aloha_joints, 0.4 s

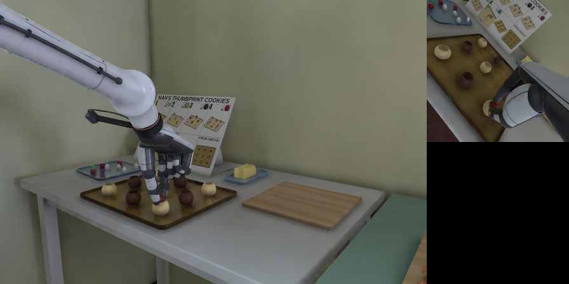R joints 10 -17 132 19 38 -55, 502 -2 56, 0 0 -100, 97 26 0, 4, tips 21 47 176, 23 82 178, 10 64 89, -15 61 79, -31 59 72. Torso joints 320. Base. Camera -85 -568 343, 81 56 -19, 57 -82 -1
[0.179, -0.289, 2.311, 0.324, 0.666, -0.953, 0.03, 0.021, 0.047, 0.176, 0.023, 0.082, 0.178, 0.010, 0.064, 0.089, -0.015, 0.061, 0.079, -0.031, 0.059, 0.072, 0.320, 0.000, 0.000, 0.000]

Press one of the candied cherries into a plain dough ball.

[0.144, -0.293, 2.268, 0.259, 0.704, -0.885, 0.07, 0.021, 0.043, 0.177, 0.022, 0.086, 0.178, 0.010, 0.064, 0.089, -0.015, 0.062, 0.079, -0.030, 0.059, 0.072, 0.320, 0.000, 0.000, 0.000]
